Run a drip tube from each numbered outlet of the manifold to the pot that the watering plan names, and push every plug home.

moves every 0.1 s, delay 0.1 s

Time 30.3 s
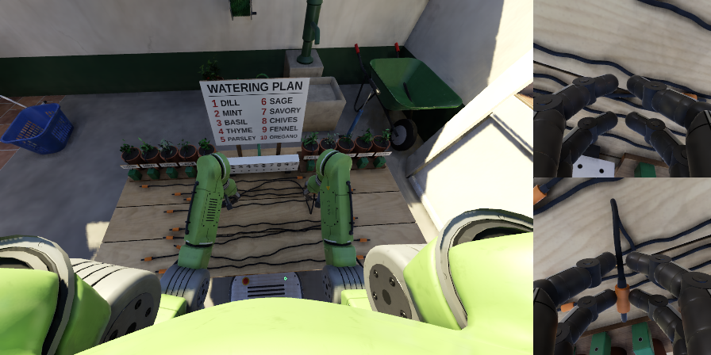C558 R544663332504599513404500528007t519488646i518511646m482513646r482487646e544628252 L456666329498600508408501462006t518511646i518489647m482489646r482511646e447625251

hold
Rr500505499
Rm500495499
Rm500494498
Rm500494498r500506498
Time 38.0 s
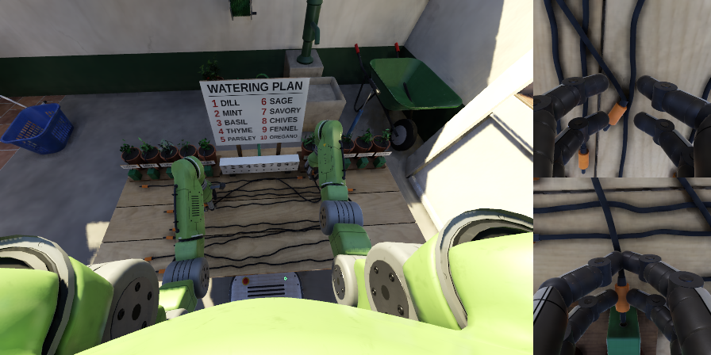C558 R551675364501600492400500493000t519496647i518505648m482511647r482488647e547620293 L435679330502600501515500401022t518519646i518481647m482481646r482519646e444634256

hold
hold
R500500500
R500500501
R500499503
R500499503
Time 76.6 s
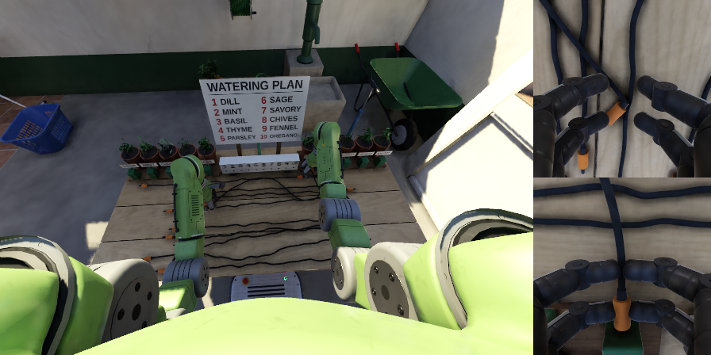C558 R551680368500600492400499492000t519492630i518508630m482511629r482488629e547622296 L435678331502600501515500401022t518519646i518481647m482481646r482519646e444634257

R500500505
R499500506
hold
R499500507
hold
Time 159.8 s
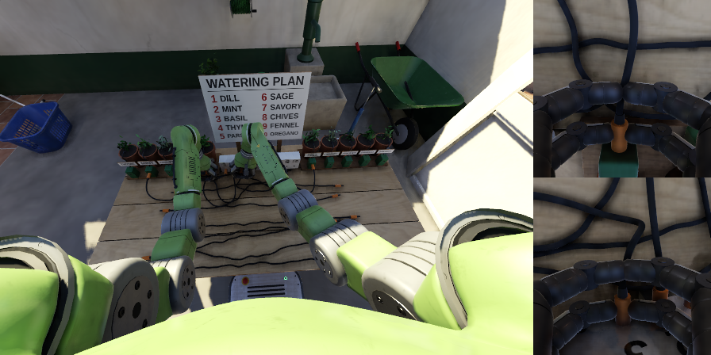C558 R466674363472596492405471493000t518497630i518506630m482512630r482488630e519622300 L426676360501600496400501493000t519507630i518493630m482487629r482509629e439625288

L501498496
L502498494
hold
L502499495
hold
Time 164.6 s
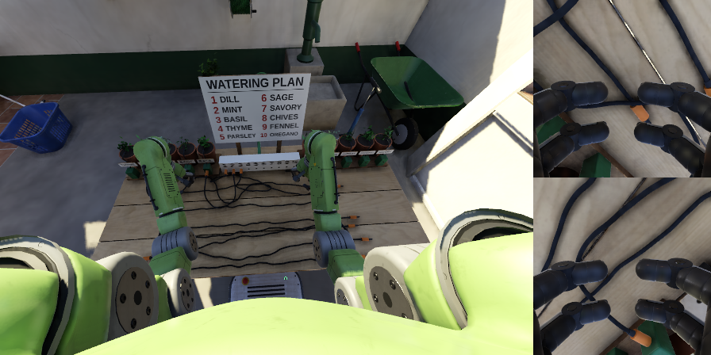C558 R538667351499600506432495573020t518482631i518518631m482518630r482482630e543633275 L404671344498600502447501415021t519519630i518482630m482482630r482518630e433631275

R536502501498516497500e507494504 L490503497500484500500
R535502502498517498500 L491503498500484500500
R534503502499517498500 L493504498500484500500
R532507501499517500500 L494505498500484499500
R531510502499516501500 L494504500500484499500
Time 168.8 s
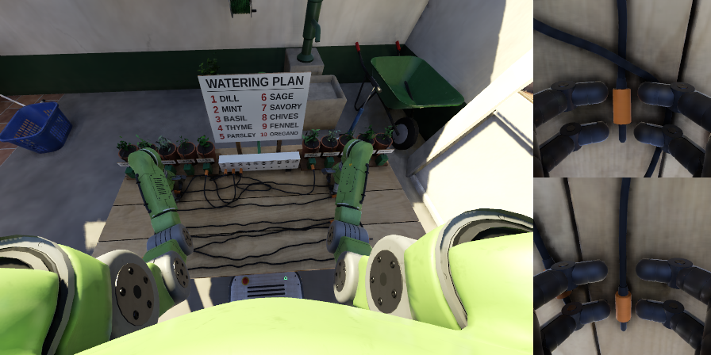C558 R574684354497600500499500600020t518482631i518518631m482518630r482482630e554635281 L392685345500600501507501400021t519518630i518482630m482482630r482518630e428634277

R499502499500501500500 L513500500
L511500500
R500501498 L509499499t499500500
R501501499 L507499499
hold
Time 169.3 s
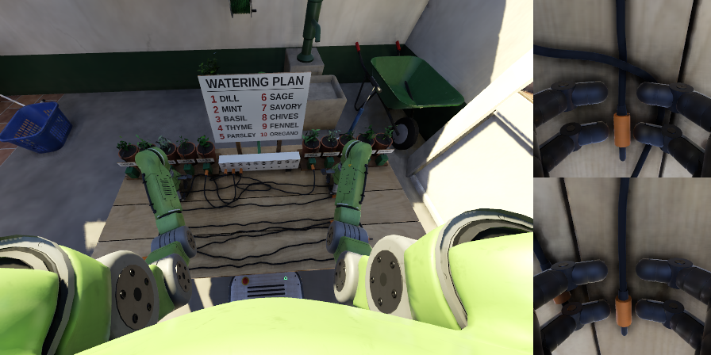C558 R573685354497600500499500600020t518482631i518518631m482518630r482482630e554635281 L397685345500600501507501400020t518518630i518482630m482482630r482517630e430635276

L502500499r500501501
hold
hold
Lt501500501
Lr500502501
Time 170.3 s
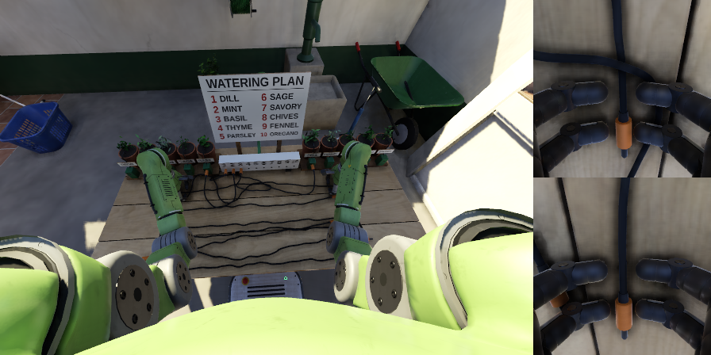C558 R574686354497600500500500600020t518482631i518518631m482518630r482482630e554635281 L398686345500600501507501400019t519517630i518482630m482482630r482518631e431636276

Lt500501501
hold
L502503498500500500500
Rm500500501r500499501 Lt500502502
Rt500505500i500495500m500496501r500504501 Lt500496501i500504500m500505500r500496500
Lr500495500
Ri500495500m500495500r500505500 Li500504500
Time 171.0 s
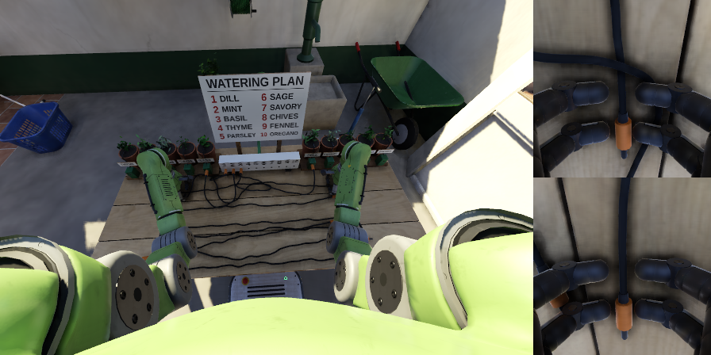C558 R574686354498600500499500600013t518486631i518515631m482516631r482485631e554635281 L398686345500600501506501400015t518515630i518484630m482485630r482514630e431636276

R500501500500500501500t500504500i500495500m500495500r500505500 Lt500503500i500504500m500505500r500496500
Ri500495500m500495500r500505500 L501502500i500504500m500500501r500501500
Rt500503500i500495500m500501500r500499500 Lt500503501i500504501
Rt500504500i500495500m500501500r500499500 Li500504500m500499499
Rt500504500i500495500 Li500505500r500501501
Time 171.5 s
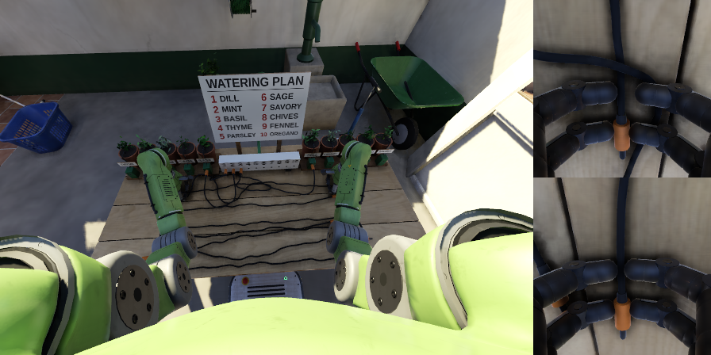C558 R573686355497600500500500600003t518490631i518509631m482514630r482486630e554635281 L398686345500600501507501400011t518516630i518489631m482486631r482514630e431636276

Rt500505499i500494499 Lt500501501i500505500
Rt500500499i500498499 Li500505500
Rt500508494i500487492m500488494r500512494 Li500506500
Rt500516488i500477482m500477485r500523485 Li500506500
Rt500521482i500470473m500471477r500529477 Li500506499
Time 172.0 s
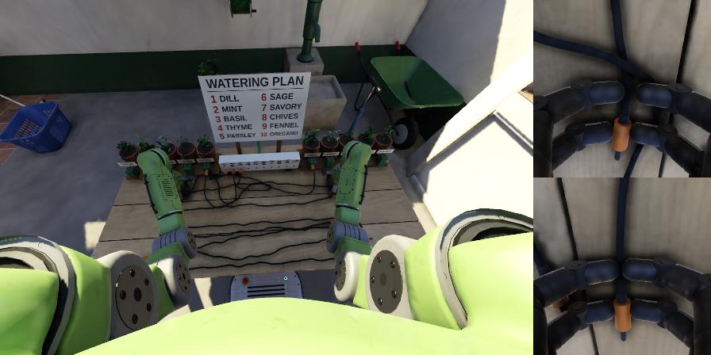C558 R573686354497600500499500600000t518491631i518507631m482512629r482488630e554635281 L398686345500600501507501400006t518517630i518495632m482486630r482514630e431636276

Rt501520483i500471474m500473478r500528478 Lt500492497i500511492m500511495r500489495
Ri500471476m500473480r500528479 Lt500484491i500520482m500522486r500478486
Rt501519485m500474481r500528480 Lt500478486i500526473m500529478r500471478
Lt500480487i500526475
Rt499519485 Lt500480487i500527475m500527480r500472479
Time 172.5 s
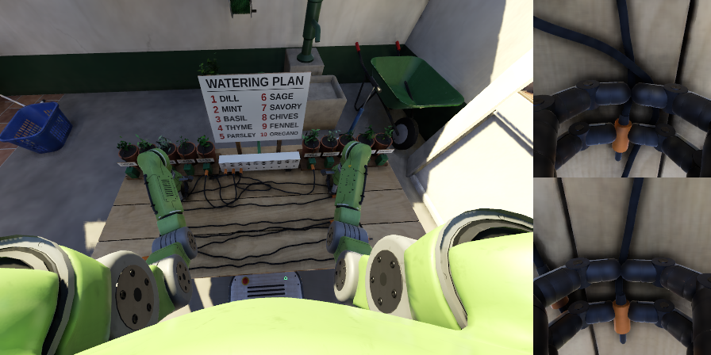C558 R573687354497600500499500600000t519492630i518507630m482510628r482488629e554635281 L398686345500600501507501400000t518513629i518498630m482489629r482512629e431636276

Lt500480487m500527480
Li500528474m500528480r500471479
R500497499 L500499499t500479486
R501492499 L500494499
R501486498 L500489499i500529473m500528479
R500482497 L501484499r500470478
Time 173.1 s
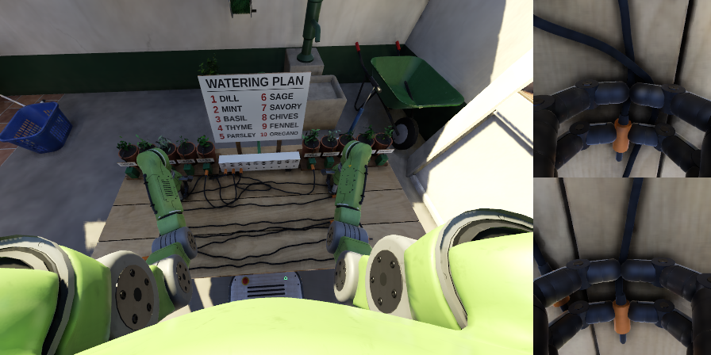C558 R574685354497600500499500600000t519493630i518507630m482510628r482488629e554635281 L398685345500600501507501400000t518512630i518497631m482489629r482512629e431635275

R500483494 L500483499t500479485i500530472m500529478
R500487490500500499500 L500487499
R500491483500500498500 L500491498
R500493474500500498500 L500494497499501500500
R499494466499500497500 L499494496499502501500
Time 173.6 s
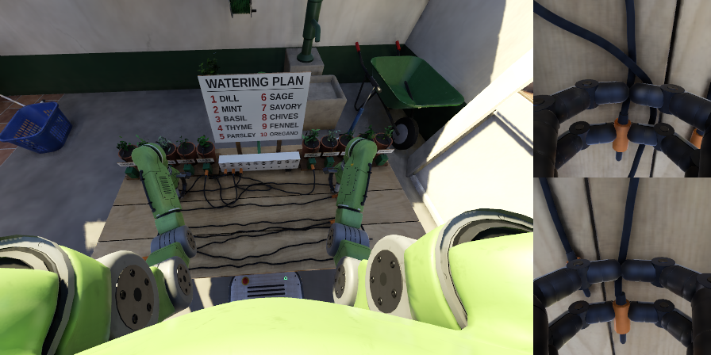C558 R573678350498600501499499600000t519493630i518507630m482510628r482488629e553635278 L398679344500600501507501400000t518512631i518497631m482489630r482511630e430634276

R498495461499500496500 L499495495500502501500
R497496459499499496500 L499495494500502500500
R497497459500499496500 L498495494500502500500
R496498463500499496500 L498496493500502501500
R496499471499499496500 L498496493500503501500
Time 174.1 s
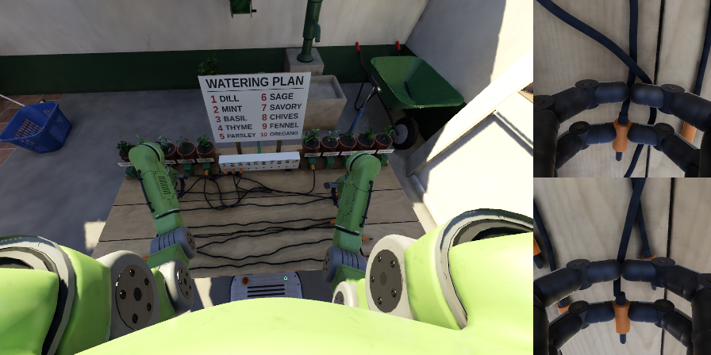C558 R572676330506600501498499600000t519493630i518507630m482510628r482488629e547637257 L397677342499600501503501400000t518512631i518497631m482489630r482511630e431634275

R494499480499498496500 L497496494500503501500
R489499487499497497500 L497497495499503501500
R481499491500494497500 L497497495499504501500
R473499493500490498500 L495495495499505501500
R466499493500487498500 L491495495499506501500
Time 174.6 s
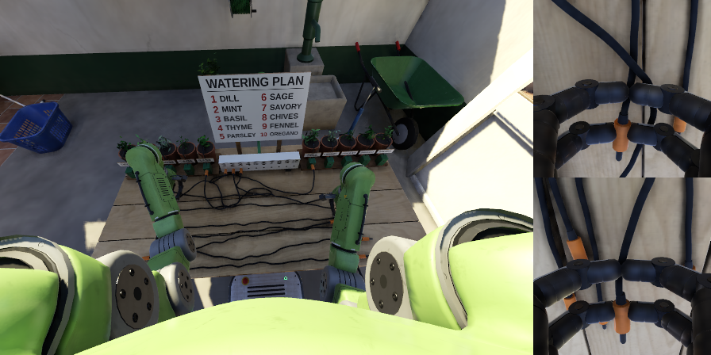C558 R568675322511599501493499600000t519493630i518507630m482510628r482488629e545638250 L396675340497600500498500400000t518512631i518497631m482489630r482511630e431634274

R461499493499485499500 L487494495499508501500
R459499494500483499500 L484493495498510501500
R459499495500483499500 L480494495497511501500
R459499495501483500500 L477494496497512501500
R458499497501484501500 L475494496497514501500
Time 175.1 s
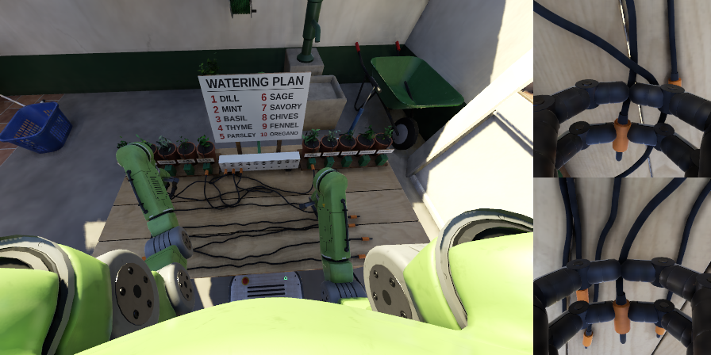C558 R546675319515599505464500593000t519493630i518507630m482510628r482488629e546638243 L387672338495600497481496402000t518512631i518497631m482489630r482511630e427630276

R456498499502484502500 L473494495497515502500
R452498501503484503500 L472495495497515502500
R449499503503484504500 L472496495496515502500
R449499505503483504500 L474497496497514502500
R449499506503483505500 L475498497497515502500
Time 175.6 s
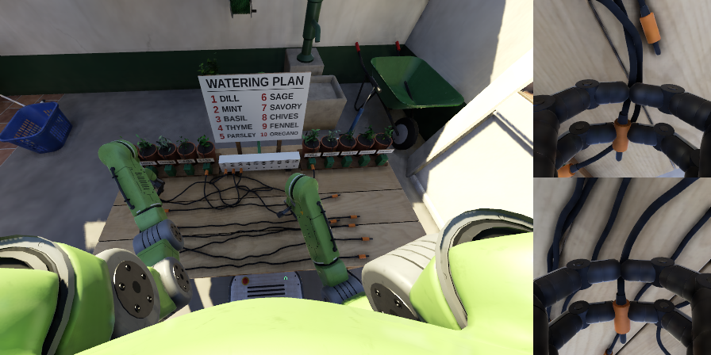C558 R525674320510599512442496581000t519493630i518506630m482510628r482488629e547639245 L375670336493599493458491410000t518512631i518497631m482489630r482511630e422627279

R451498507503483505500 L477499498497515502500
R454498508503483505500 L478499499497516502500
R460498509502483505500 L477499499498517502500
R466499510501483505500 L476500500498518503500
R471499512500482505500t499519484 L476501501498519503500
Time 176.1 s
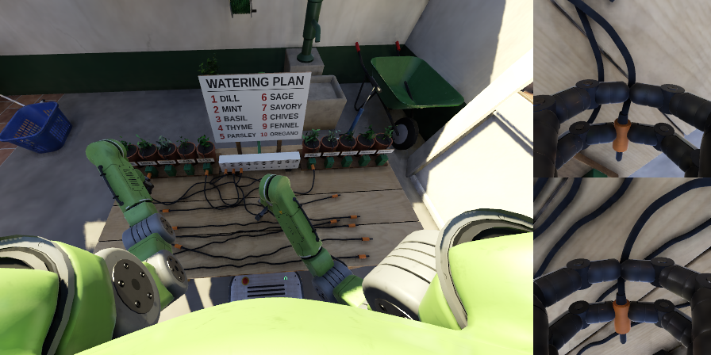C558 R498674324498598518419488557000t519493630i518506630m482510628r482488629e541640255 L361670335487599491433484428000t518512631i518498631m482489630r482511630e416623282

R474498514499482506500 L476501502497519503500
R477498517499482506500 L477500502497519502500
R480498519498481507500 L479501503498518502500t501479484
R482498521498482507500m500473481 L481501504498517502500
R484497522498483507500 L483502504498515503500r500470477
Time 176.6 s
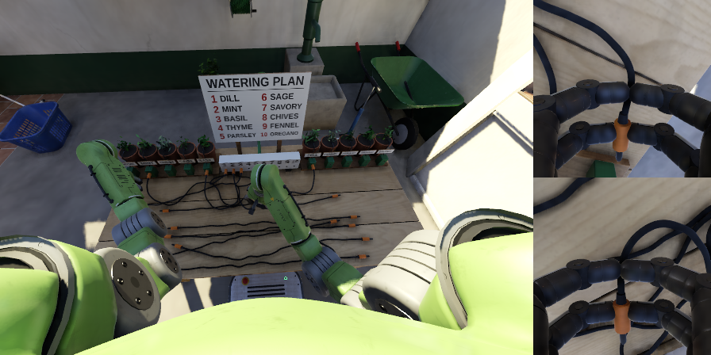C558 R485673332484598512406481529000t519492631i518506630m482510628r482488629e535639266 L348672337481598491414479454000t518512631i518497631m482489630r482512630e411620284

R487498521498485506500 L486501505499513503500
R490499521498487505500t499520483 L490502506499511502500
R493501521498490504500r500529479 L493501507499510502500
R495502522498491504500 L496502508499509502500
R495503523497491503500m500473480 L496502511499508502500
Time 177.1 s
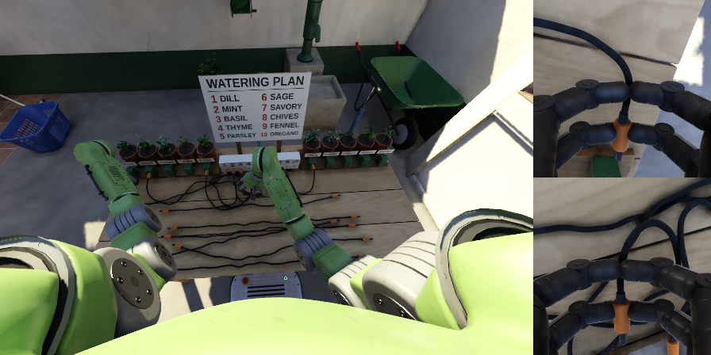C558 R478673343474596503404473508000t519493631i518506630m482510628r482488629e530635278 L342673340476597493407475474000t519512631i518497632m482489630r482512630e408618287

R495504524497492503500i500472476 L496502512499506501500
R496504523497493502500i500471475 L496502512499505501500
R497504519498494502500 L497502509500505501500
R499502514499496501500 L499501506500504501500
R500501507499498501500 L499500503
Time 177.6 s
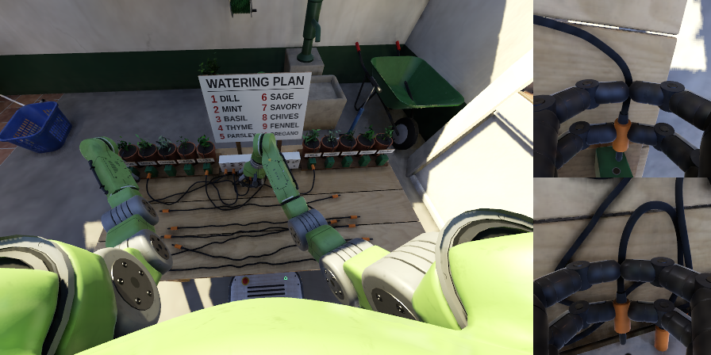C558 R475676354470595493405470496000t518492631i518506630m482511629r482488629e526630290 L340675345474596494405473485000t519512631i518497632m482489630r482512630e407615290

R500500502 L500498501500501501500
hold
R501499499501500500500
hold
hold
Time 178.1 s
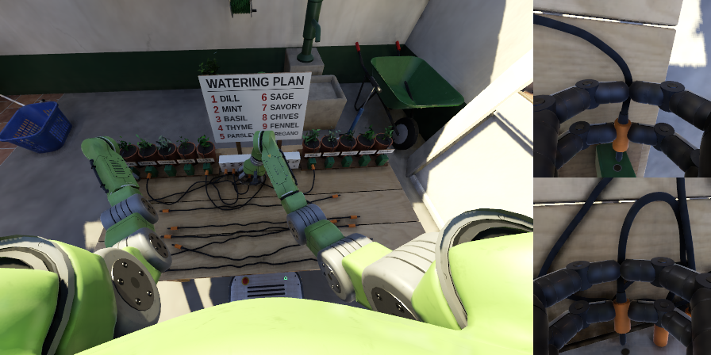C558 R475676355470595493405469495000t518492631i518506630m482511629r482488629e526629291 L339675347473596494405472486000t519512631i518497632m482489630r482512630e406615291

hold
L501499499
R500500500 L501499500
R500500500499500500500 L501499501
R500499501498499500500 L501499503499500499500
R500499502498499500500 L501499504498500499500
R500499503498499500500 L500498504
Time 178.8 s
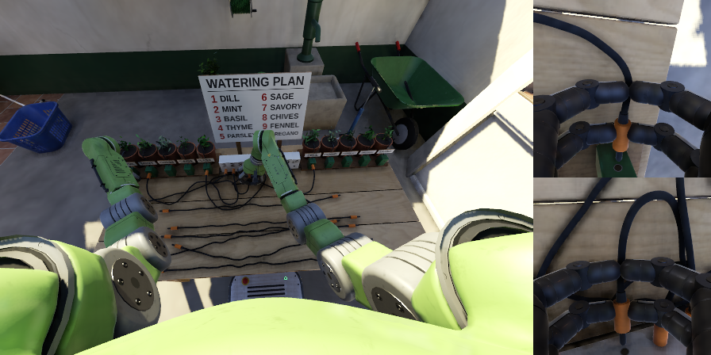C558 R475676356470595491405469495000t518492631i518506630m482511629r482488629e526628292 L339676347473596493405473486000t519512631i518497632m482489630r482512630e406614292

R501500503498499500500 L500499503499500500500
R501499504498499500500 L500498503
R500499504 L501497504
R500499504 L502499503
R500499505 L501499504
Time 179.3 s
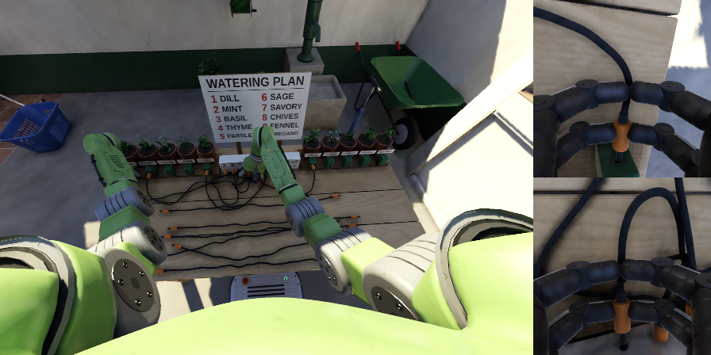C558 R474676358470595487405469495000t518492631i518506630m482511629r482488629e524625296 L339675350474596491405473486000t519512631i518497632m482489630r482512630e404610295

R501499505500500500500 L500498504500500500500
R501499499 L501499499
hold
hold
hold
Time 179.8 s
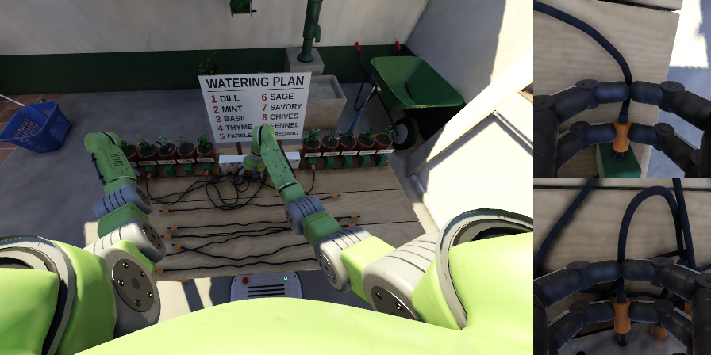C558 R474676359470595487405469495000t518492631i518506630m482510629r482488630e524625296 L339675351474596491405473486000t519512631i518497632m482489630r482512630e404609296

hold
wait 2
R501500499
R502501499
hold
L501499499
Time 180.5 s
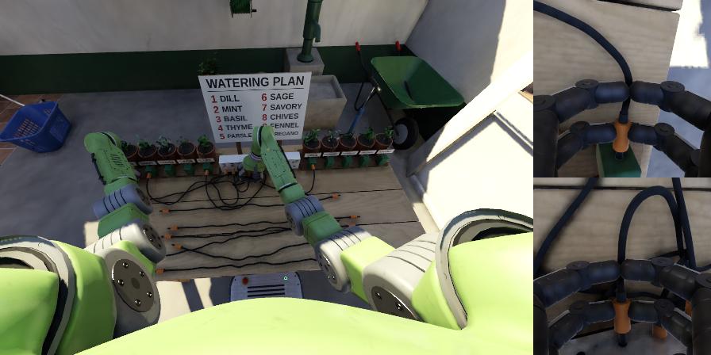C558 R475676359470595487405469494000t518492631i518506630m482511629r482488630e524625296 L339675351474596491405473486000t519512631i518497632m482489630r482512630e404609296

R501500500 L501499500
R501500502
R501500503 L501499501
R501500503 L500499501
R501499503
R501499503 L500499501
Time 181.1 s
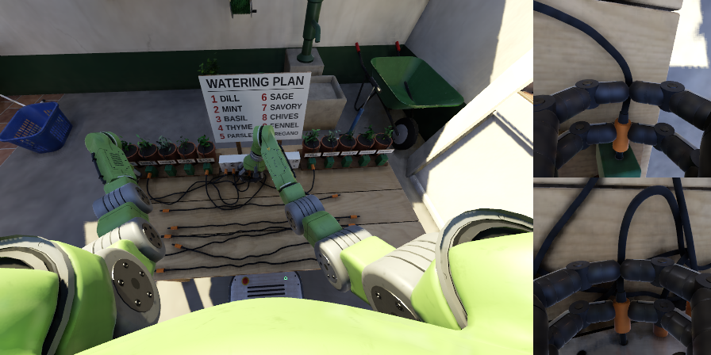C558 R475676360470595488405469494000t518492631i518506630m482510629r482488630e524625298 L339675352474596491405473486000t519512631i518497632m482489630r482512630e403609297

R501498503
R502498502
R502497502
R501497502 L500498501
R501497503
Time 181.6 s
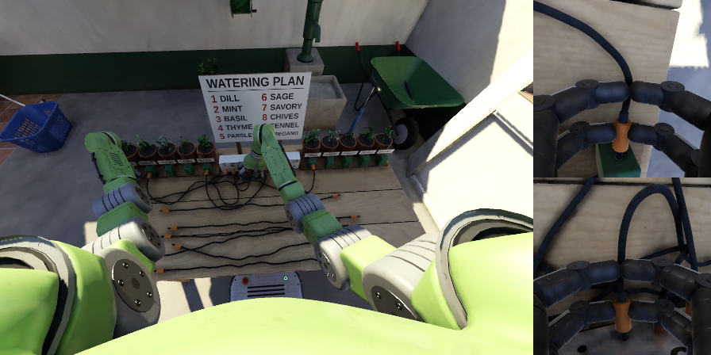C558 R475676360470595487405469494000t518492631i518506630m482511629r482488630e524624298 L339676352474596491405473487000t519512631i518497632m482489630r482512630e404609297

hold
L501499500
Rm500472479
hold
hold
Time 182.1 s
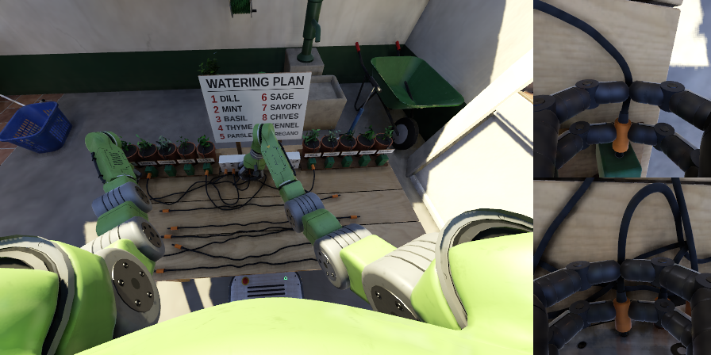C558 R475675361470595487405470494000t518492631i518506631m482511629r482488630e524624298 L339676352474596491405473487000t519512631i518497632m482489630r482512630e403608297

hold
hold
hold
hold
hold
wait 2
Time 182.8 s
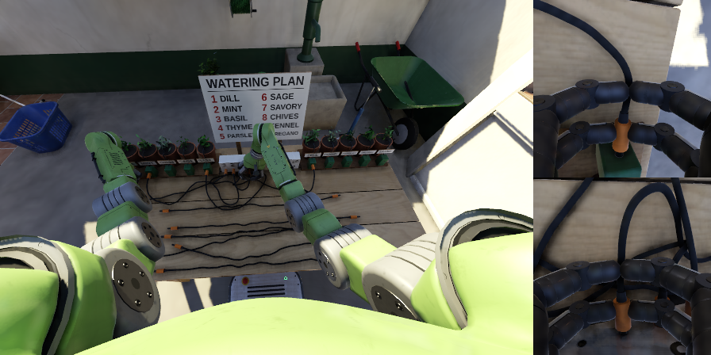C558 R475675361470595487405470494000t518492631i518506631m482511629r482488630e524624298 L339676352474596491405473487000t519512631i518497632m482489630r482512630e403608297

hold
hold
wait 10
R501499500
R501499502
hold
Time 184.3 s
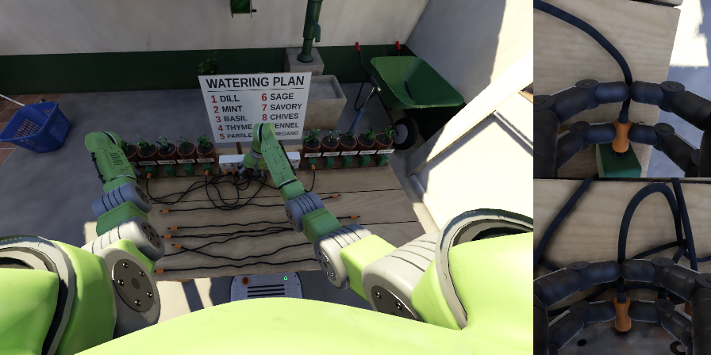C558 R475675361470595487405470494000t518492631i518506631m482511629r482488630e524624299 L339676352474596492405473487000t519512631i518497632m482489630r482512630e403608297

R501498503
R501498504
R501498505
R501498505
R501498506
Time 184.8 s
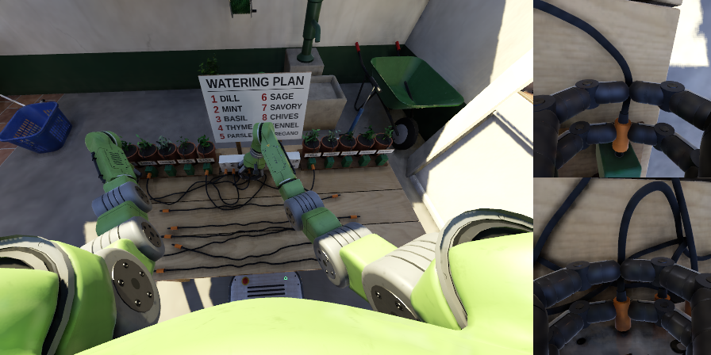C558 R475675362470595487405469495000t518492631i518506631m482511629r482488630e524623300 L339675352474596491405473487000t519512631i518497632m482489630r482512630e403608297

R501498506
R501498507
hold
R501498505
hold
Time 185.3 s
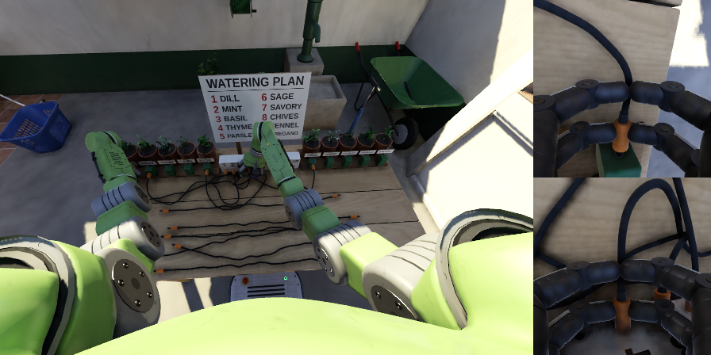C558 R475675363470595487405469495000t518492631i518506631m482511629r482488630e523622301 L338675352474596491405473487000t519512631i518497632m482489630r482512630e403608297

hold
R501498503
R501498500
R501499498
R501499497
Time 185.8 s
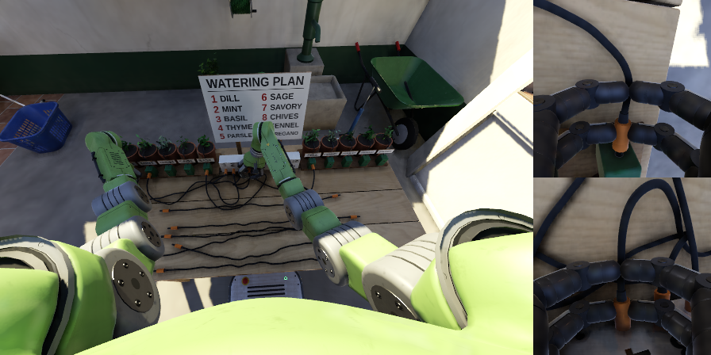C558 R475675363470595487405470495000t518492631i518506631m482511629r482488630e523623300 L338676352474596491405473487000t519512631i518497632m482489630r482512630e403608297

R501499497r500529478
hold
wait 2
L501499500
L501499501
L501498503
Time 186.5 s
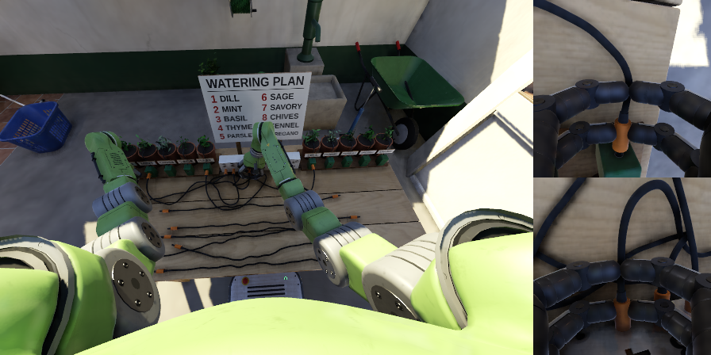C558 R475675362470595487405470494000t518492631i518506631m482511629r482488630e523623299 L338676352474596491405473487000t519512631i518497632m482489630r482512630e403608297

L501498504
L501498504
L501498504
Rm500472478 L501497505
L501497506
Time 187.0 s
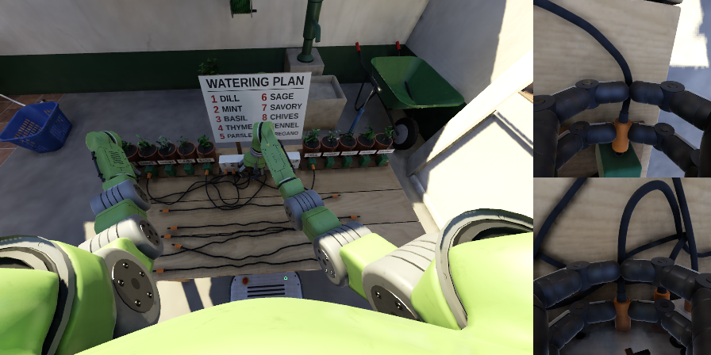C558 R475675363470595487405470494000t518492631i518506631m482511630r482488630e523623300 L338676353474596491405473486000t519512631i518497632m482489630r482512630e403607298

L500497507
L500497507
L501497508
L501497508
hold
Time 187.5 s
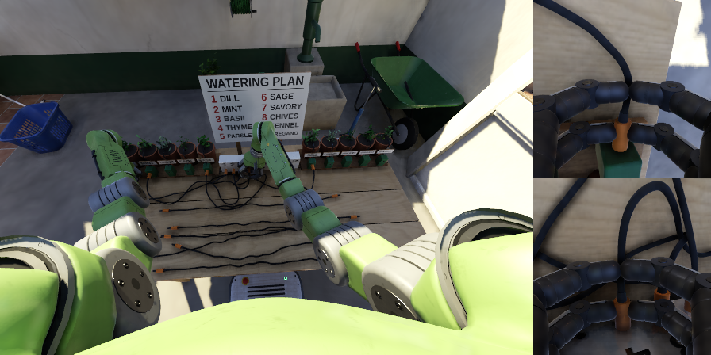C558 R475675363470595487405470494000t518492631i518506631m482511629r482488630e523623300 L338676354474596491405473486000t519512631i518497632m482489630r482511630e402605300

L501497504500500500500
L501497501
L501497499
L501498497
L501498497
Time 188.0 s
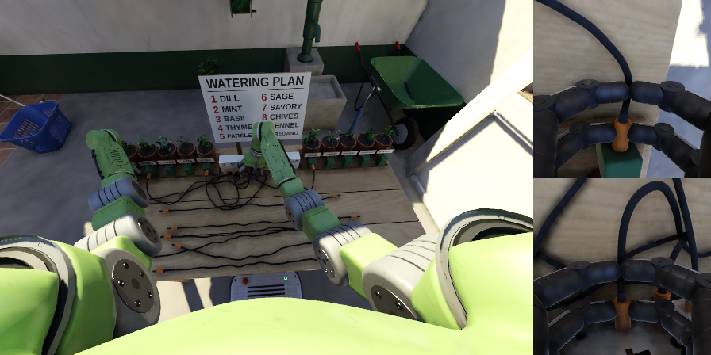C558 R475675362470595487405470494000t518492631i518506631m482511629r482488630e524623300 L338675354474596491405473486000t519512631i518497632m482489630r482511630e403606298

hold
hold
Rt501520484i500472476m500473480r500528479 Lt499480485i500529473m500528479r500471478
Rt501512489i500482485m500482487r500519487 Lt499487490i500518483m500519487r500480486
Rt501498496i500500496m500497497r500504497 Lt499499497i500498495m500504497r500496497
Rt500491499i500511500m500506501r500494501 Lt500506499i500486498m500494500r500506500
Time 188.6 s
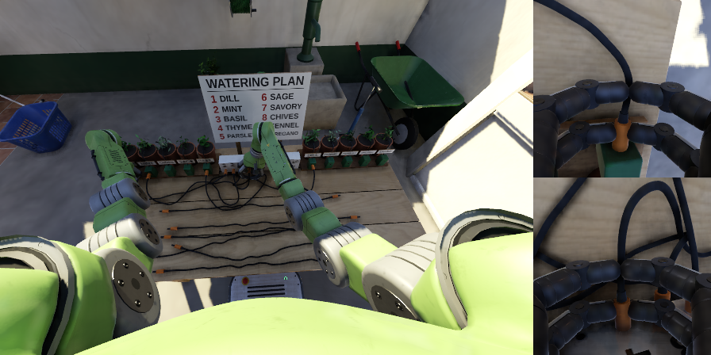C558 R475675362470595487405470494000t518491631i518507631m482511630r482488630e524623299 L338675353474596491405473487000t519512631i518497632m482489630r482511630e403606298

Rt500490500i500512500m500507501r500493500 L501499497t500507500i500484499m500493501r500507500
Rt500490502i500512502m500507502r500493501 Li500485501m500493501r500507501
Rt500496501i500505501m500504501r500496501 Li500494501r500504501
Rt500499500m500501500r500499500 Lm500499500r500501500
R502497499t500502500r500501500 L503495500
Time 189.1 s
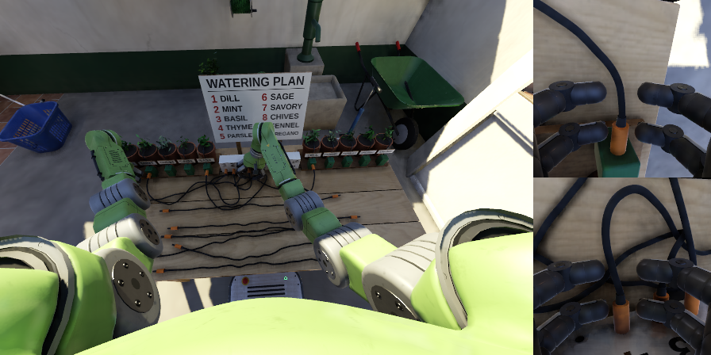C558 R475675362470595487405470495022t518480631i518519631m482519631r482481631e524623299 L338675353474596491405473486022t519519630i518481630m482481631r482519631e403606298

R505488499i500499500 L505486500t500499500i500501500m500501500r500499500
R510480498501501500500 L508479497501499500500
R519480493504504498500 L516480489503495498500
R528486485506508495500 L523486480505491496500
R535490477507510493500 L529491470507488496500
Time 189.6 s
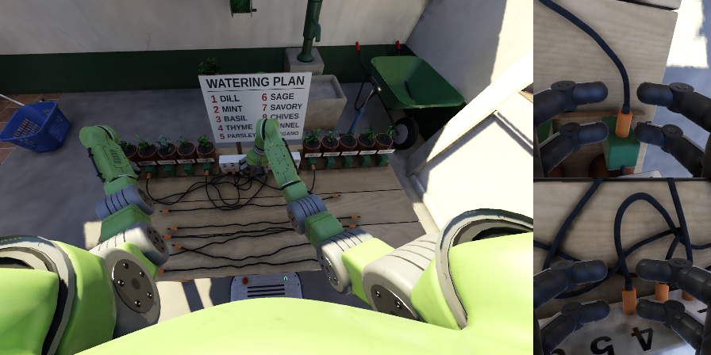C558 R482668359473596494404473499020t518482631i518518631m482519631r482482631e527626293 L344668349477597494405476479020t519518630i518482630m482482630r482518631e407612292

R538493473508510493500 L531494467507487496500
R541497474508510493500 L531497470505486495500
R542500477506512493500 L529499477504485495500
R541501483502514494500 L526501483503484496500
R542502487499515495500 L524502486502483496500
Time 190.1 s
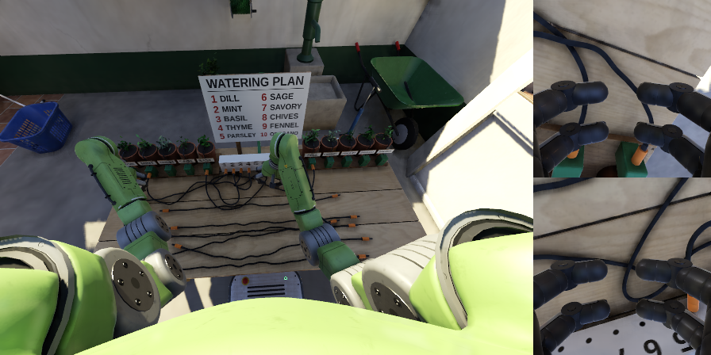C558 R502666349484598510403482516020t518482631i518518631m482519631r482482631e536634276 L358666338484599499412485454020t519518630i518482630m482482630r482518631e416623280

R542502490498516496500 L522502488502483496500
R543503492497517496500 L521502488501484497500
R543503493497517496500 L520502488501484497500
R542502494498516496500 L519502490502484497500
R541502493498516496500 L518503491502484497500
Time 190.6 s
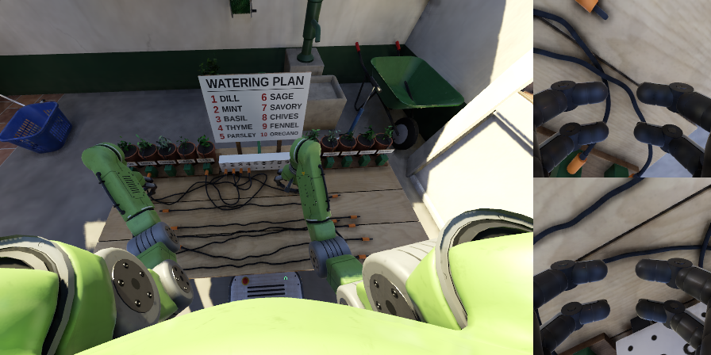C558 R523667345492599510411489544020t518482631i518518631m482519631r482482631e541635269 L369668332489599499429491431020t519518630i518482630m482482630r482518631e422627274

R540502493498516496500 L517504492502484497500
R540503494498517496500 L517504493502484497500
R539503494497517496500 L517504493502484496500
R536503495498516496500 L517504492502484496500
R534503495498516496500e504495498 L516504492502484497500
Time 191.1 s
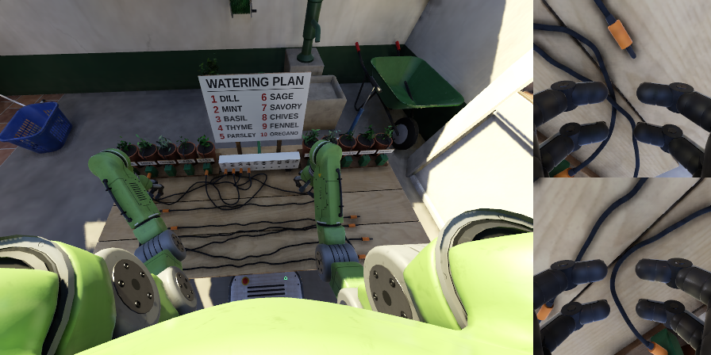C558 R541669342500600507425495566020t518482631i518518631m482519631r482482631e544635267 L377670329494600500448497414020t519518630i518482630m482482630r482518631e425630271

R532504495498516497500 L516505493502484498500
R530505495498517498500 L515506493501484498500
R528509496498517500500 L515508492500484498500
R526511497499516501500 L515508493500484498500
R525513496499516502500 L515510494500484498500
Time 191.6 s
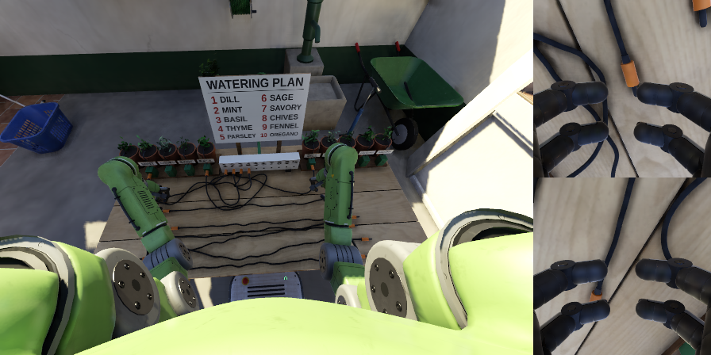C558 R557673340504600503447500585020t518482631i518518631m482519631r482482631e546636267 L384674325497600501475500403020t519518630i518482630m482482630r482518631e429634266

R523514496499516502500 L515512494500484498500
R520513496499515502500 L513512493500485499500
R516512498499512501500 L511510494500488499500
R512509498499509501500 L508508496500491499500
R508506499500507500500 L505506497500493499500
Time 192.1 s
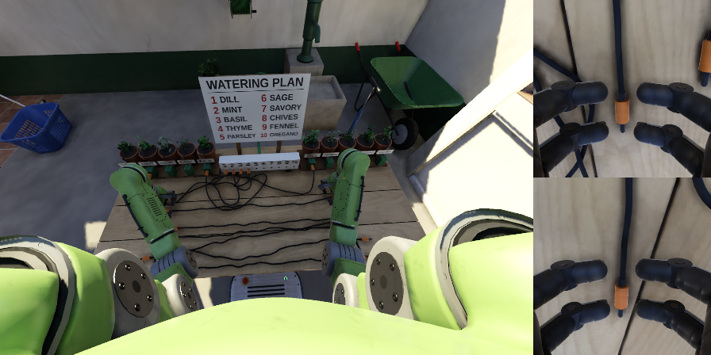C558 R567680339500600500470500595020t518482631i518518631m482519631r482482631e549638267 L391680323500600500500500400020t519518630i518482630m482482630r482518631e433638262

R503503499
R501501499500501500500 L501500499
hold
hold
R500501500 L500501500
R499503500 L500504500
